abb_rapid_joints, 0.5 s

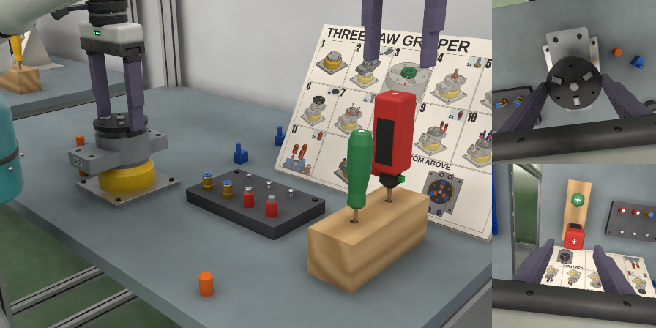R joints 110 35 -93 52 98 -107 3, 577 -335 279, 0 0 -100, -25 97 0, 70. L joints 93 31 -85 124 95 -94 108, 328 83 134, 0 0 -100, -25 97 0, 95. Torso joints 382. Base. Camera 53 -853 414, 46 81 -37, 86 -50 -3
T_ROB_R: MoveAbsJ [110.1,35.0,-92.6,52.0,97.5,-107.3,3.3], vmax, fine, tool0;
T_ROB_R: g_MoveTo 70.2;
T_ROB_L: MoveAbsJ [92.8,30.7,-85.3,123.9,95.4,-93.8,107.9], vmax, fine, tool0;
T_ROB_L: g_MoveTo 95.3;
Set_torso [381.7];
Set_base [0.0,0.0,0.0];

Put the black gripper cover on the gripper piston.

T_ROB_R: MoveAbsJ [110.0,35.1,-92.6,52.1,97.5,-107.3,3.3], vmax, fine, tool0;
T_ROB_L: MoveAbsJ [92.0,30.5,-85.9,124.1,94.3,-93.3,108.1], vmax, fine, tool0;
T_ROB_L: g_MoveTo 85.3;
Set_base [-0.1,0.0,0.0];
